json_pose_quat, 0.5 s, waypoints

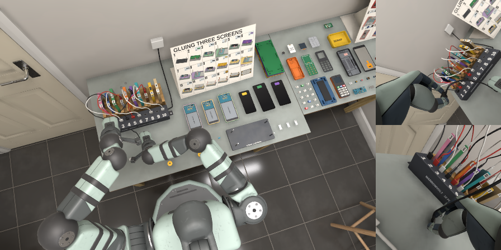R 479 118 23, 3 10 -99, 100 1 3, 7, tips 13 25 105, 13 54 105, 6 36 62, -8 34 55. L 483 188 313, 0 14 -99, -100 1 0, 5, tips 12 -27 105, 13 -50 106, 6 -38 53, -8 -36 47. Base. Camera 185 6 1253, 25 -10 -96, -28 -96 2
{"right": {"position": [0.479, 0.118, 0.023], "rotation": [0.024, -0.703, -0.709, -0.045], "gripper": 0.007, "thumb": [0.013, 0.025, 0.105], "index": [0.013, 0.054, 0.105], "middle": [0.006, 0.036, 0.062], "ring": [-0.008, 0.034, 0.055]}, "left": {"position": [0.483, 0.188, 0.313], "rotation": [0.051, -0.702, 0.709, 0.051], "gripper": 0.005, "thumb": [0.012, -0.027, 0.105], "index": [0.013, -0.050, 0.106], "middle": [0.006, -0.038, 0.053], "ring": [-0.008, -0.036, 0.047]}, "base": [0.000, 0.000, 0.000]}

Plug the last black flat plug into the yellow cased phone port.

{"right": {"position": [0.479, 0.119, 0.022], "gripper": 0.000, "thumb": [0.013, 0.031, 0.105], "index": [0.014, 0.048, 0.105], "middle": [0.006, 0.037, 0.062]}, "left": {"gripper": 0.000, "thumb": [0.013, -0.038, 0.102], "index": [0.015, -0.039, 0.102], "middle": [0.006, -0.037, 0.053]}}
